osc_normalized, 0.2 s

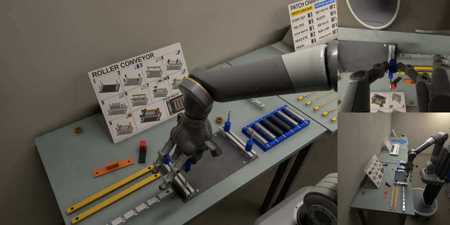R 387 219 970, 4 7 -100, -5 100 7, 18, tips 0 -23 175, 30 108 170, 0 18 177, -30 95 177. Base. Camera -20 523 1635, 64 -38 -67, -52 -85 -1

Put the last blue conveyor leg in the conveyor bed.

[0.001, 0.001, -0.018, 0.000, 0.000, 0.000, 0.96, 0.000, 0.000, 0.000, 0.000, 0.000, 0.000, 0.000, 0.000, 0.000, 0.000, 0.000, 0.000, 0.000, 0.000, 0.000]
